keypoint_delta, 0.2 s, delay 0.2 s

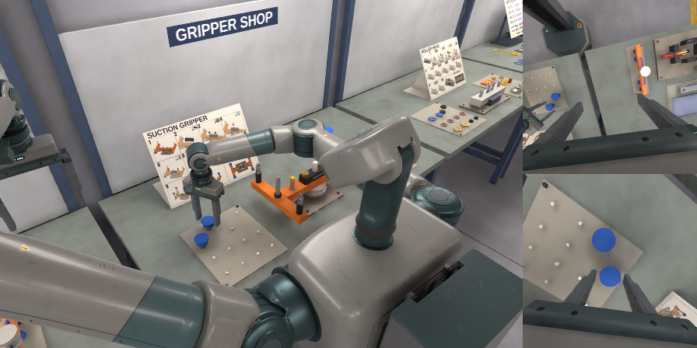R -197 840 882, 0 100 0, -90 0 43, 64. L -476 512 568, 0 100 0, -83 0 -56, 128. Base. Camera 887, -1 59 81, 100 2 0

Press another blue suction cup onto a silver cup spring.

R498514500500501500500500500 L500500500500500501500500501 B500500500
